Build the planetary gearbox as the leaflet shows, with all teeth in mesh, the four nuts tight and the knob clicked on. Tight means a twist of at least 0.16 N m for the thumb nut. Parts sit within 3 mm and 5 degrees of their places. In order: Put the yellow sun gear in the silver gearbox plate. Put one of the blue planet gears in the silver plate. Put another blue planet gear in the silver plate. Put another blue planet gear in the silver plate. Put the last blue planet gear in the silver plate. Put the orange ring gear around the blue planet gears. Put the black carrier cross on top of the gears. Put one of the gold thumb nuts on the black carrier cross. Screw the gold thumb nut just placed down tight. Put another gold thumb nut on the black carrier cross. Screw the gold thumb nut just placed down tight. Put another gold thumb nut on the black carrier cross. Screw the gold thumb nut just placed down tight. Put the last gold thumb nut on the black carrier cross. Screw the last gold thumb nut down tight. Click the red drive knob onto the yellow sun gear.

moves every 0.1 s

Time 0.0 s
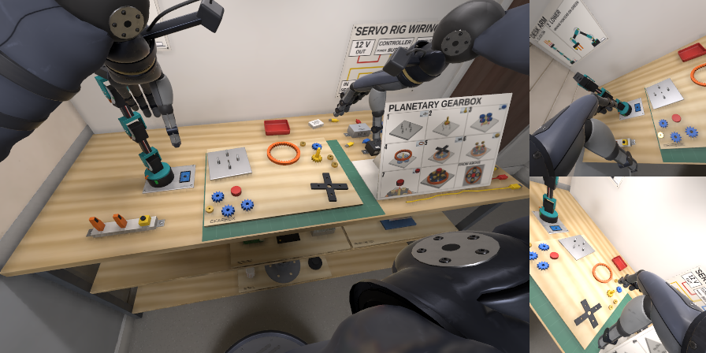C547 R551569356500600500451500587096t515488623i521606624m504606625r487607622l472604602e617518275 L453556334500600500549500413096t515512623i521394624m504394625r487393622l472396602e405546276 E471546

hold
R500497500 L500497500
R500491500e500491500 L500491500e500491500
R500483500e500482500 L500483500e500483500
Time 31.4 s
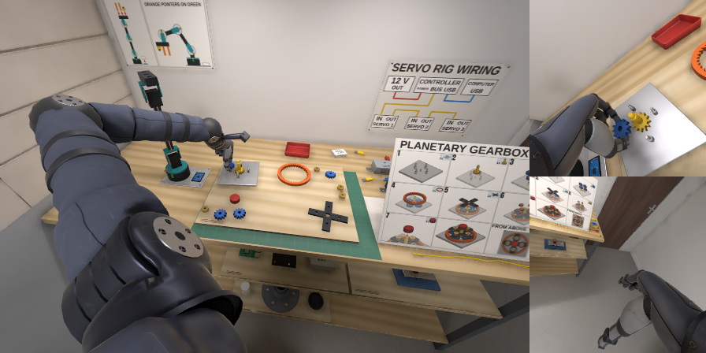C540 R632572194500600500579500562096t515488623i521606624m504606625r487607622l472604602e562520117 L464625415500600499491499400018t515477624i515432625m507455562r490457556l478458551e412544335 E552540

L501505499500501500500
L501502500
hold
L500500500
hold
L500501499500499500500
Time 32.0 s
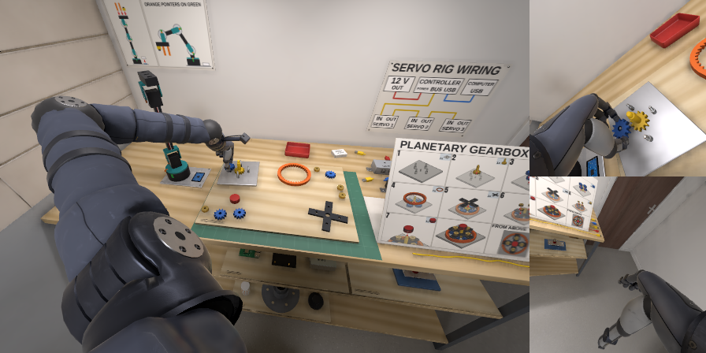C540 R632572194500600500579500562096t515488623i521606624m504606625r487607622l472604602e562520117 L464626415500600499490499401018t515476624i515432625m507455562r490457556l478458551e413544335 E552540

L501501498500498500500
L501503499
L501503500
L500504500
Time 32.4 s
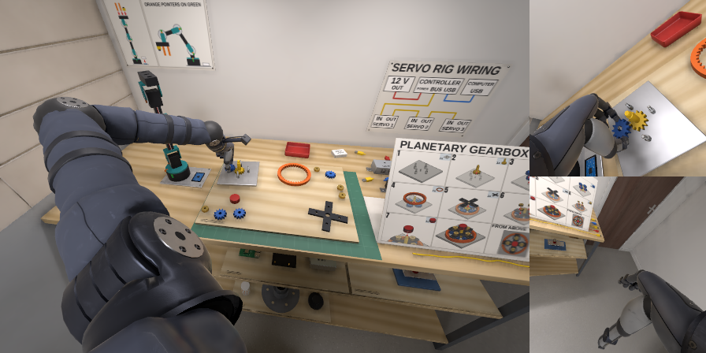C540 R632572194500600500579500562096t515488623i521606624m504606625r487607622l472604602e562520117 L464627414500600499492499400018t515476624i515432625m507455562r490457556l478458551e413545336 E552540

L500504500
hold
hold
hold
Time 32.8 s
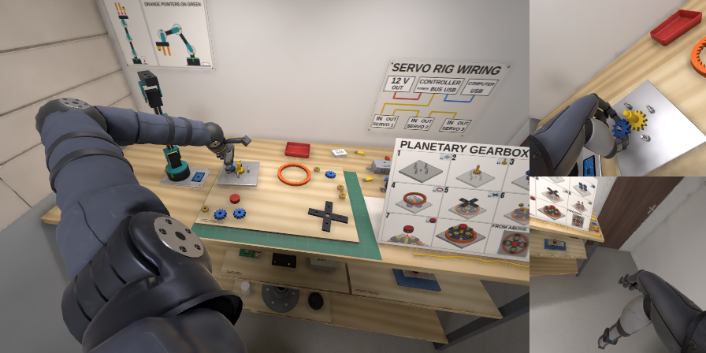C540 R632572194500600500579500562096t515488623i521606624m504606625r487607622l472604602e562520117 L465628414500600499492499400018t515476624i515431625m507455562r490457556l478458551e413545336 E552540

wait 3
L500499499
hold
hold
L500502499
L500504499
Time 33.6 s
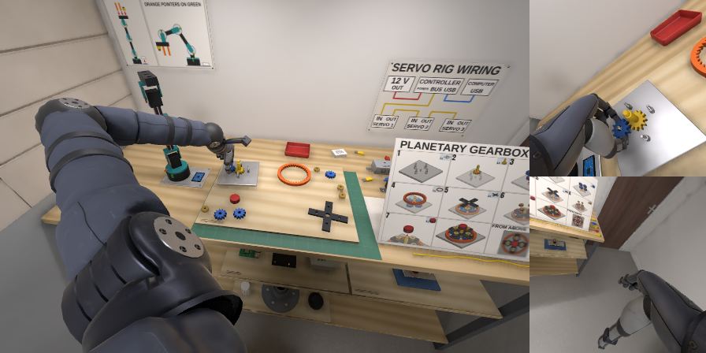C540 R632572194500600500579500562096t515488623i521606624m504606625r487607622l472604602e562520117 L465628414500600499492499400018t515476624i514431625m507455562r490457556l478458551e413545336 E552540

L500506500
L500506500499500500500
L500504500
hold
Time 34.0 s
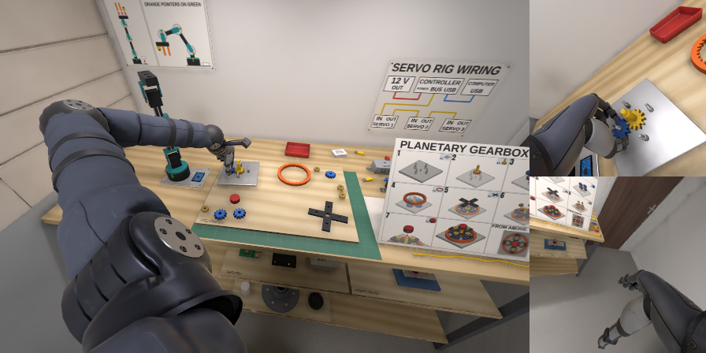C540 R632572194500600500579500562096t515488623i521606624m504606625r487607622l472604602e562520117 L465630414500600498492498400018t515476624i514431625m507455562r490457556l478458551e414546337 E552540

hold
Lt501489497i502512497
Lt500501500i500501500
Lt500501500i500499500
Lt500502500i500498500
Lt500503500i500497500
Lt500507500i500492500m500501503r500501502l500501501
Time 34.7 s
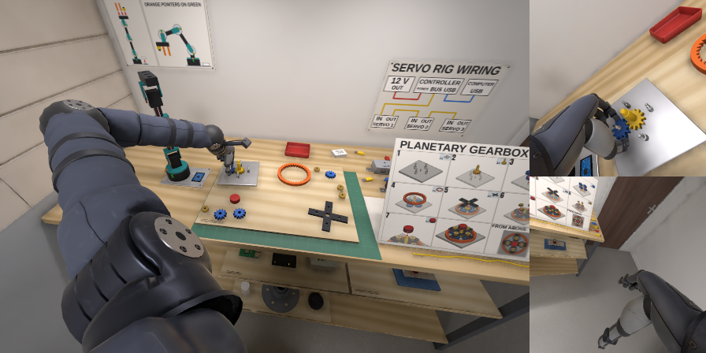C540 R632572194500600500579500562096t515488623i521606624m504606625r487607622l472604602e562520117 L465630414500600498492498400022t515479624i514428625m507455562r490457556l478458551e414546337 E552540

Lt500509500i500489500m500501507r500500504l501502505
Lt500507500i501489500m500501509r500501504l500501503
Lt500503500i501492500r500503504l501502505
Li501495500m500500505r500503504l500500503
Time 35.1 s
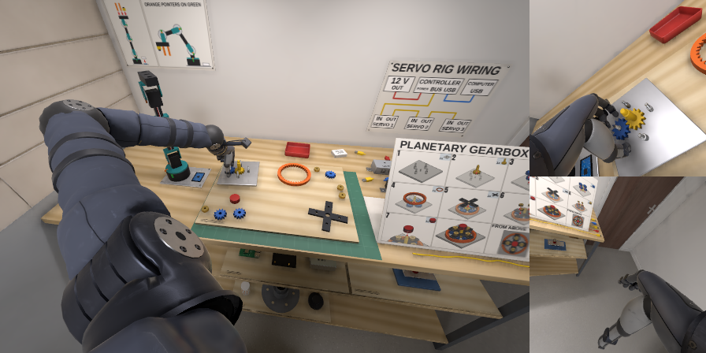C540 R632572194500600500579500562096t515488623i521606624m504606625r487607622l472604602e562520117 L465630414500600498492498400035t514487624i515417625m507456571r490458561l478460555e414546337 E552540

Lr500501504l500500503
Li500499500r500499503l500500502
L499494500i500501500r500500502
L499482499i500502500r500500502
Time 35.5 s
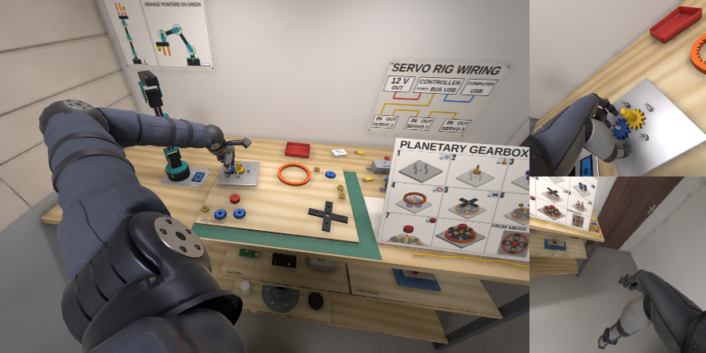C540 R632572194500600500579500562096t515488623i521606624m504606625r487607622l472604602e562520117 L464630414500600498492498400037t515487624i515415625m507456574r490459565l478460558e413546336 E552540

L499468495500498500500i500503500l501500501
L499458488500495502500i500503500
L500462473500490504500l500501501e490483485
L501477454499484505500
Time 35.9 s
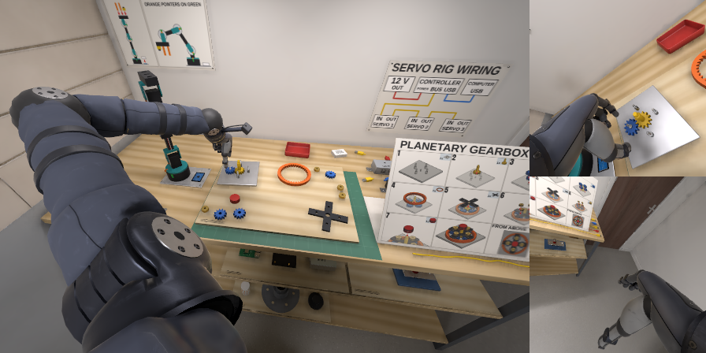C540 R632571194500600500579500562096t515488623i521606624m504606625r487607622l472604602e562520117 L464615408497600498499498400035t515487624i515418625m507456574r490460566l479461559e410539331 E552540

L502491440498480507500
L502497435498478508500i500501500
L502500435498478508500
L501501435498479508500
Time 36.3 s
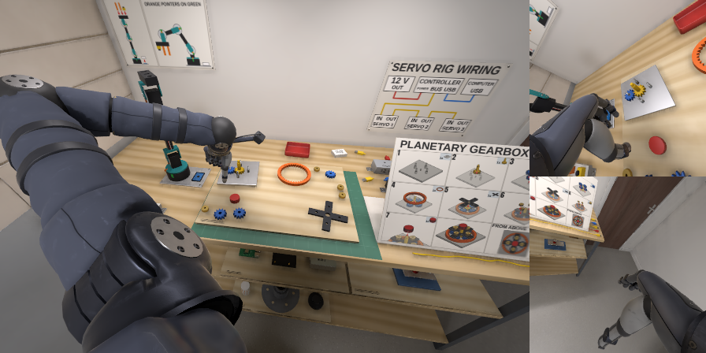C540 R632571194500600500579500562096t515488623i521606624m504606625r487607622l472604602e562520117 L464612382489599495530498405034t515487624i515419625m507456574r490460566l478461560e409534328 E552540

L501508442498481507500
L501520455498485505500
L500528472498490504500
L500530486
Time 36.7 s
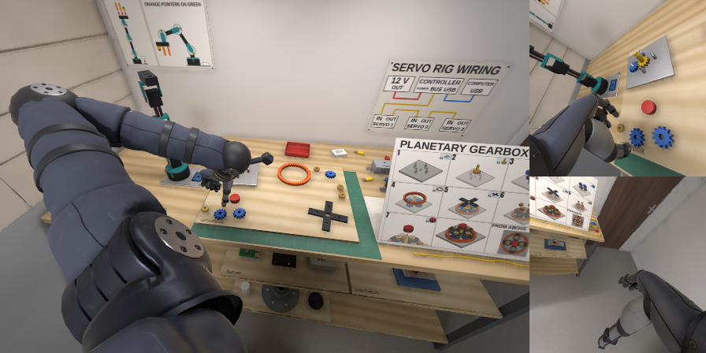C540 R632571194500600500579500562096t515488623i521606624m504606625r487607622l472604602e562520117 L464618363483598490550500413034t515487624i515419625m507456574r490460566l478461560e412540333 E552540

L501522495
L501510499
hold
L500500500
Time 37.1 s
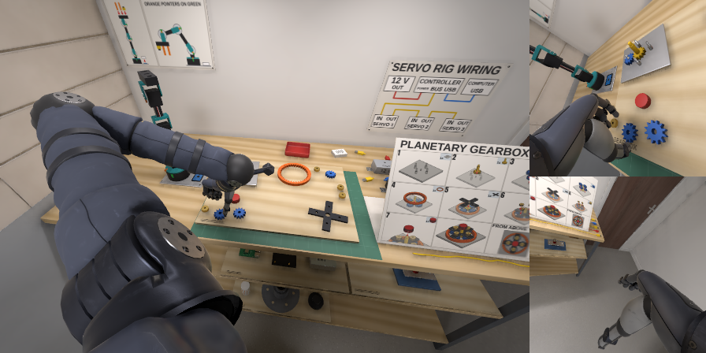C540 R632571194500600500579500562096t515488623i521606624m504606625r487607622l472604602e562520117 L465624362482598489551500414034t515487624i515419625m507456574r490460566l478461560e413543336 E552540

hold
hold
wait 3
L498509499500499500500
L496518498
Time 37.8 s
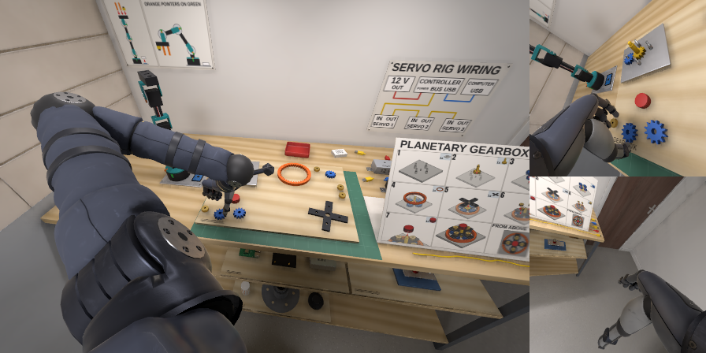C540 R632571194500600500579500562096t515488623i521606624m504606625r487607622l472604602e562520117 L464624362482598489551500414034t515487624i515419625m507456574r490460566l478461560e414543336 E552540

L496520498
L496516498
L498509499
L499503500
